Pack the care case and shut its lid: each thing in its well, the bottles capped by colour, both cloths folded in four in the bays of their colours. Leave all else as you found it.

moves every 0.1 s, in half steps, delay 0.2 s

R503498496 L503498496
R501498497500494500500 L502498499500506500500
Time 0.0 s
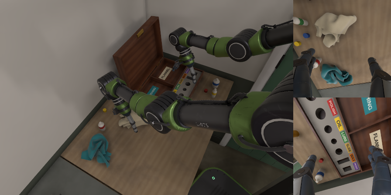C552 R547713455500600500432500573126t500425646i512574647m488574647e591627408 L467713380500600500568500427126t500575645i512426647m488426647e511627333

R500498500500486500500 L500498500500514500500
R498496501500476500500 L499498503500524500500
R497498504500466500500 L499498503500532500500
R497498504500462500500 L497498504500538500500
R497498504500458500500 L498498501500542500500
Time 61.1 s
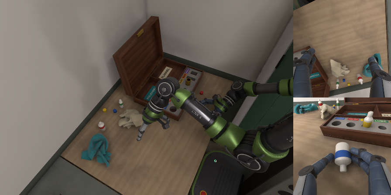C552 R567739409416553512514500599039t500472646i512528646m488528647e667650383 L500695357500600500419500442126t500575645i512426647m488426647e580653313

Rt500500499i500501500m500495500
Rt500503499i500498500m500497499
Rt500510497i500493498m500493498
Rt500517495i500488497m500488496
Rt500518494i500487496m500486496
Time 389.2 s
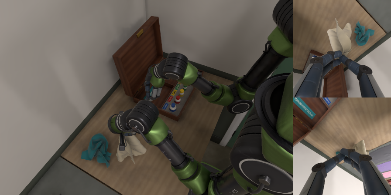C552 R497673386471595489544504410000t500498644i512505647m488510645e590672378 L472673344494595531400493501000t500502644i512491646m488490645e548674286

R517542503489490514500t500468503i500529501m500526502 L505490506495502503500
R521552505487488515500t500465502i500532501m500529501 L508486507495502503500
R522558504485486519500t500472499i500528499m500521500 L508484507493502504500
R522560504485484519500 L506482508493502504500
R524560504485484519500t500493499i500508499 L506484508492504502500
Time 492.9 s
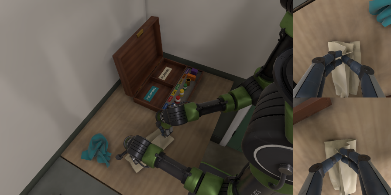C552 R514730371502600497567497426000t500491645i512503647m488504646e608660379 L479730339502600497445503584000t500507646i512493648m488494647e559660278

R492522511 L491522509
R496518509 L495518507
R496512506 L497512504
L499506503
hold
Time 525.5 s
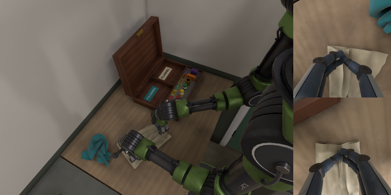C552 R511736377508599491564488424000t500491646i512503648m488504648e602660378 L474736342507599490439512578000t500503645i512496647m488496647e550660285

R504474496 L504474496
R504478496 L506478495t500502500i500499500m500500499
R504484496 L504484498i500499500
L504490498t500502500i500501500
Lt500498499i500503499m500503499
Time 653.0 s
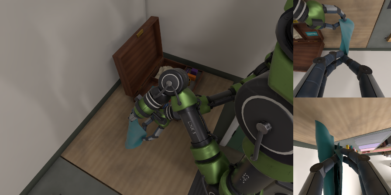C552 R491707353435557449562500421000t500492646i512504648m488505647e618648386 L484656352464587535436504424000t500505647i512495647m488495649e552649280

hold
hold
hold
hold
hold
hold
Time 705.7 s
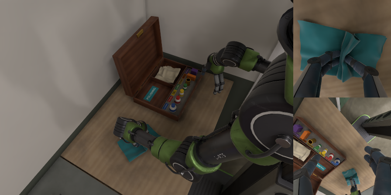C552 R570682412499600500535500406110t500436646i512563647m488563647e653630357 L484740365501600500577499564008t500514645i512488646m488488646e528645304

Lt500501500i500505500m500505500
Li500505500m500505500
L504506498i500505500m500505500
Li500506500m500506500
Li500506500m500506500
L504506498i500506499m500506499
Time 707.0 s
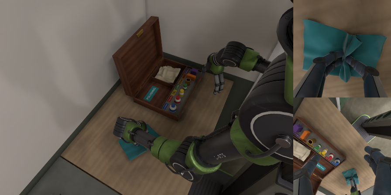C552 R570682412499600500535500406110t500436646i512563647m488563647e653630357 L483740365501600500577499564003t500516646i512496647m488495647e528645304

L501488497
L501482497
L502478499
L504474498
L502478499
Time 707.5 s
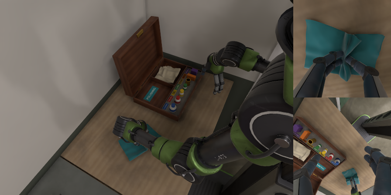C552 R570682412499600500535500406110t500436646i512563647m488563647e653630357 L483738364501600500577499563003t500516646i512496647m488495647e529645303

hold
hold
L502498499
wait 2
L500492500
L500484500
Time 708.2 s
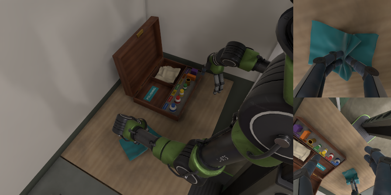C552 R570682412499600500535500406110t500436646i512563647m488563647e653630357 L484734364501600500577499563003t500516646i512496647m488495647e531646302

L500474500
L502470499
L502466499
L501464497
L501464497
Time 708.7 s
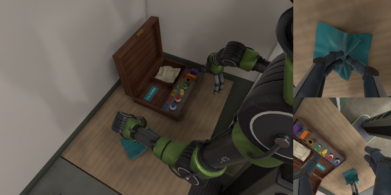C552 R570682412499600500535500406110t500436646i512563647m488563647e653630357 L484731364501600500577499563003t500516646i512496647m488495647e532646301

L499464498500498500500
L500466500500496500500
L501466502
L503468501500494500500
L503468501500492500500
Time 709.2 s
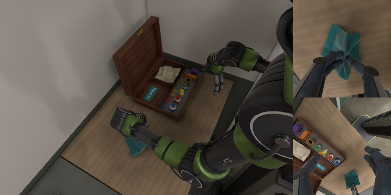C552 R570682412499600500535500406110t500436646i512563647m488563647e653630357 L483723364500600500576499565003t500516646i512496647m488495647e534647299

L501470502500488500500
L500470504500486500500
L500470504500486500500
L500472504500484500500
L500472504500484500500
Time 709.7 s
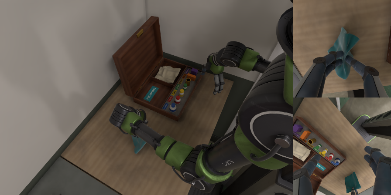C552 R570682412499600500535500406110t500436646i512563647m488563647e653630357 L483716365500600500571499570003t500516646i512496647m488495647e535647298

L502472504500482500500
L502472504500482500500
L502472504500482500500
L500474504500482500500
L500474504500484500500
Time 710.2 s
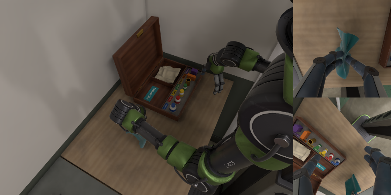C552 R570682412499600500535500406110t500436646i512563647m488563647e653630357 L483710366501600500562500579003t500516646i512496647m488495647e537648296

L500476504500484500500
L502478504500486500500
L501482502500488500500
L501486502
L500492500500496500500
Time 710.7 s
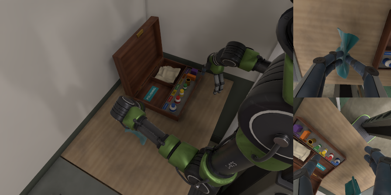C552 R570682412499600500535500406110t500436646i512563647m488563647e653630357 L483705367501600500553500585003t500515646i512496647m488495647e538648296

hold
L502498499
hold
hold
hold
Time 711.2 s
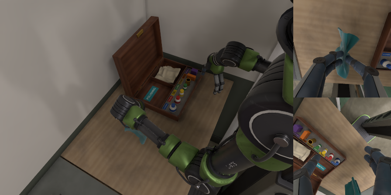C552 R570682412499600500535500406110t500436646i512563647m488563647e653630357 L483704368501600500550500587003t500515646i512496647m488495647e538648295

hold
hold
hold
hold
hold
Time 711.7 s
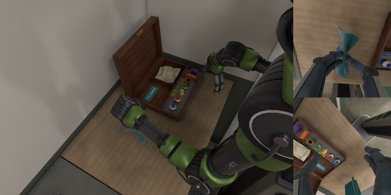C552 R570682412499600500535500406110t500436646i512563647m488563647e653630357 L483704368501600500550500587003t500515646i512496647m488495647e539648295

hold
hold
B502496500
B506485500
B512470500
B517457500
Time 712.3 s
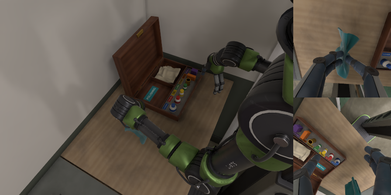C552 R570682413499600500535500406110t500436646i512563647m488563647e654630358 L483704368501600500550499587003t500515646i512496647m488495647e539648296

B520450500
B521447499
B520450499
B517459500
B512472500
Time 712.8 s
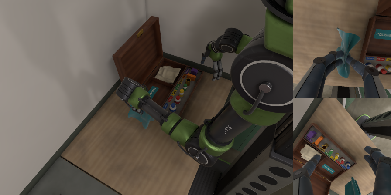C552 R573682433499600500535500406110t500436646i512563647m488563647e656630380 L487703389501600500550500587003t500515646i512496647m488495647e542648319

R498494483502502499500 B505487500
hold
hold
hold
hold
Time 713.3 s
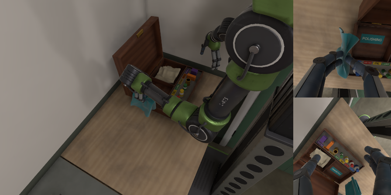C552 R575683451500600500534500406110t500436646i512563647m488563647e659630397 L489704406501600500550500587003t500515646i512496647m488495647e544648333

hold
hold
hold
R503498496
hold
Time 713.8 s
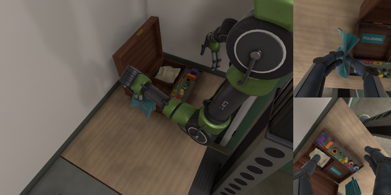C552 R575683450500600500534500406110t500436646i512563647m488563647e658630395 L489704406501600500550500587003t500515646i512496647m488495647e544648333

hold
hold
hold
hold
R502502499
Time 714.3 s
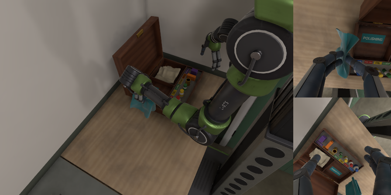C552 R575682450500600500534500406110t500436646i512563647m488563647e658630395 L489704405501600500550500587003t500515646i512496647m488495647e544648333

R502508499e500508500 L502498499e500508500
R501516497e500518500 Le500518500
R501524497e500528500 L501496497e498528501
R501532497e500536500 Le498534501
R502538499e500540500 Le496540502
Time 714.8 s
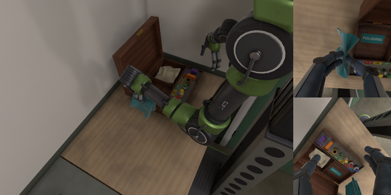C552 R575684450500600500534500406110t500436646i512563647m488563647e658631395 L489704406501600500550500587003t500515646i512496647m488495647e544649333

R502544499e500546500 Le497544504
R502548499e500550500 Le496548504
R502550499e500552500 Le494550505
R502548499e500552500 Le492550506
R502546499e500550500 Le492548506
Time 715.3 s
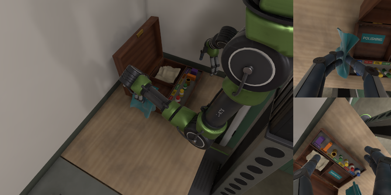C552 R575693450500600500534500406110t500436646i512563647m488563647e659640395 L489703406501600500550500587003t500515646i512496647m488495647e543658333

R500544500e500546500 L502500499e492544506
R500540500e500540500 Le492538506
R501532497e500534500 Le494532505
R501524497e500526500
R501516497e500518500 L502500499
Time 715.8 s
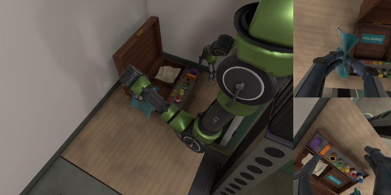C552 R575703450500600500534500406110t500436646i512563647m488563647e658651395 L489703406501600500550500587003t500515646i512496647m488495647e542668335

hold
R502504499
hold
hold
hold
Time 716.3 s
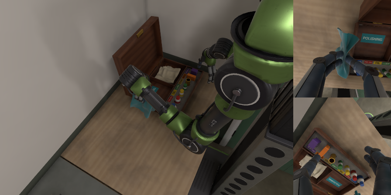C552 R575706450500600500534500406110t500436646i512563647m488563647e658654395 L489703406501600500550500587003t500515646i512496647m488495647e541672335

L505498511502500499500
L513498525505500497500
L519496542509500496500
L523494551511500495500
L526492556513500494500
L529494557513500494500
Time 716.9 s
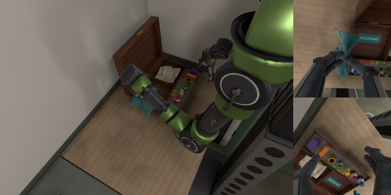C552 R575706450500600500534500406110t500436646i512563647m488563647e659654395 L490703408502600502550498587003t500515646i512496647m488495647e541671336

L529496557514498493500
L529496559514498493500
L529496559516500492500
L529498559518500491500
L530502556520500490500
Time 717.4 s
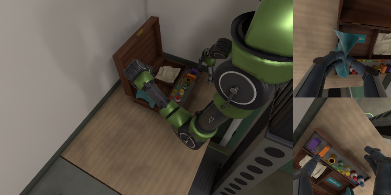C552 R575706450500600500534500406110t500436646i512563647m488563647e659654395 L496702422507599511549487586003t500515646i512496647m488495647e540671339

L530504556521500489500
L532506555521500489500
L532506555523500488500
L534508555523500488500
L534510555523498488500
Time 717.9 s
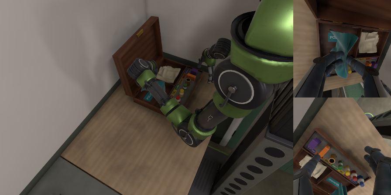C552 R575706450500600500534500406110t500436646i512563647m488563647e659654395 L502703434513596523548473584003t500516646i512496647m488495647e540670341

L532510555522498487500
L531510554522500487500
L529508550523500488500
L526508543521500489500
L521506534516500492500
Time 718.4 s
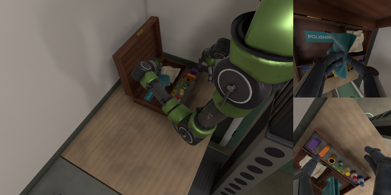C552 R576706450500600500534500406110t500436646i512563647m488563647e659654395 L510705449523589540544454577003t500516646i512496647m488495647e540670343

L516504523513500494500
L511502513
hold
hold
hold
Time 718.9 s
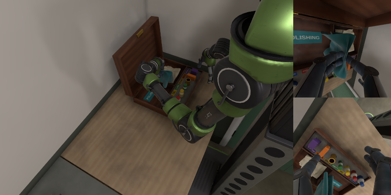C552 R575707450500600500534500406110t500436646i512563647m488563647e659654395 L515706456528582550541443571003t500516646i512496647m488495647e540670345

hold
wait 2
L497500495
L496504491502500499500
L493508486504500498500
L493512481505500497500
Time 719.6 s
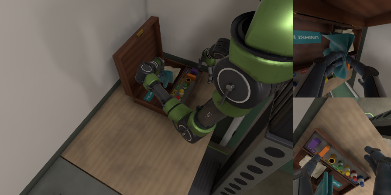C552 R575707450500600500534500406110t500436646i512563647m488563647e659654395 L515706456528582550540442571003t500516646i512496647m488495647e540670344

L491514482505500497500
L492516484505500497500
L494520487505500497500
L496522488505500497500
L497522490505500497500
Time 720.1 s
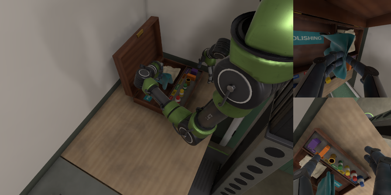C552 R575706450500600500534500406110t500436646i512563647m488563647e658654395 L513709453530580553539439569003t500516646i512496647m488495647e540670342

L497522490
L496520488504500498500
L496520487504500498500
L494516483505500497500
L491514482
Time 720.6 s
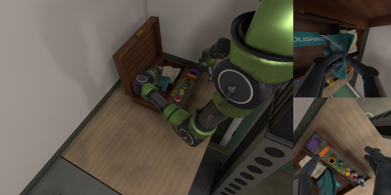C552 R575707450500600500534500406110t500436646i512563647m488563647e659654395 L512714452531577555538436567003t500516646i512496647m488495647e540670341

L490512480504500498500
L490512480
L490512480502500499500
L490512480
L490512480
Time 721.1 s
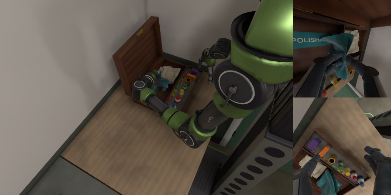C552 R575707450500600500534500406110t500436646i512563647m488563647e659654395 L510717448532575557537434565003t500516646i512496647m488495647e540671340

L490512480
L491512482498500501500
L491514482
L491514482496500502500
L490516480496500502500
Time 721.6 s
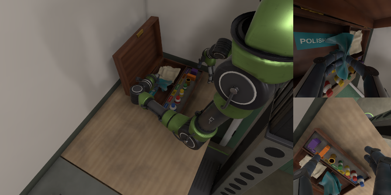C552 R575707450500600500534500406110t500436646i512563647m488563647e659654395 L507720444532575558537434565003t500516646i512496647m488495647e540671339

L490514480496500502500
L493516481496500502500
L493514481496500502500
L493514481496500502500
L492512484496500502500
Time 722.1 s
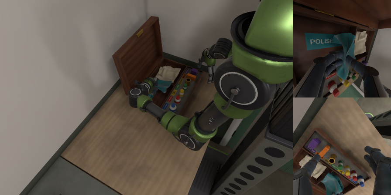C552 R575707450500600500534500406110t500436646i512563647m488563647e659654395 L505724440532577556538436567003t500516646i512496647m488495647e540671338

L493510486
L494508487
L497506490498500501500
L499504494
hold
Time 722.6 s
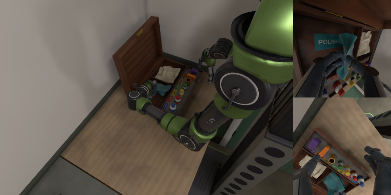C552 R575706450500600500534500406110t500436646i512563647m488563647e659654395 L503726437531578554538438568003t500516646i512496647m488495647e539671338

hold
hold
L501486497496500504500
L501474497490500507500
L500456496485500510500
L500448496480500510500
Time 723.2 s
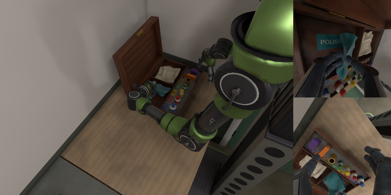C552 R575707450500600500534500406110t500436646i512563647m488563647e659654395 L503726436530580553539440569003t500515646i512496647m488495647e540671337

L499442494479500513500
L498444492478500513500
L495448489478500513500
L494452487477500512500
L492456484477500512500
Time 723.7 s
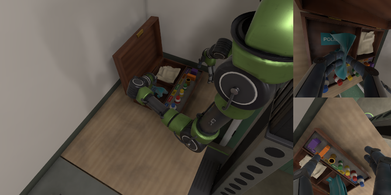C552 R575707450500600500534500406110t500436646i512563647m488563647e658654395 L503715435522589540544454577003t500515646i512496647m488495647e542671337

L490458480477500512500
L488462477478500513500
L487466475478500513500
L486472471476500514500
L484476468475500513500
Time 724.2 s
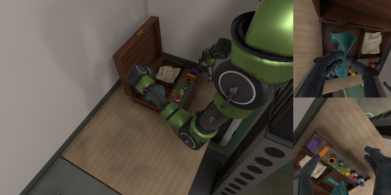C552 R575707450500600500534500406110t500436646i512563647m488563647e658654395 L500706431513596524548472584003t500515646i512496647m488495647e541671339

L482484464477500512500
L480490461477500512500
L479494457478500513500
L478496455476500514500
L478498455476500514500
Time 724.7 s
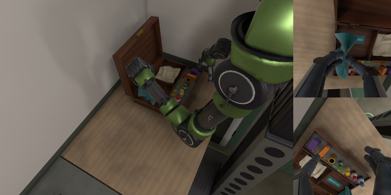C552 R575707450500600500534500406110t500436646i512563647m488563647e659654395 L496703423504600507549492587003t500515645i512496647m488495647e539670341

L479500457476500514500
L479504462476500514500
L480508465477500512500
L485514470477500512500
L487520475478500513500
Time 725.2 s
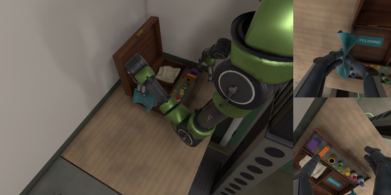C552 R575707450500600500534500406110t500436646i512563647m488563647e659654395 L490703414493599489549513586002t500515645i512495647m488495647e539670342

L492526479476500514500
L494528483476500514500
L496526487479500513500
L496524487481500512500
L497520490487500509500
